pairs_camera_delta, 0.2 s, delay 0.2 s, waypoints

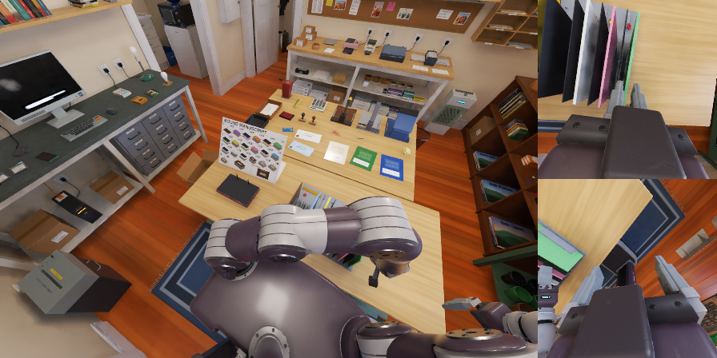R 521 388 468, 1 59 81, 39 74 -55, 94. L 389 263 696, 27 17 95, 85 43 -31, 17. Base. Head 33 54. Camera 914, 0 -59 -81

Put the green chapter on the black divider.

R: position x=+1 y=-1 z=+1 rotation rx=+0.0 ry=-0.2 rz=-0.2 | L: position x=+32 y=-6 z=+71 rotation rx=-0.1 ry=+0.2 rz=+0.0 | base forward=+0 left=+0 turn_left=+0.0
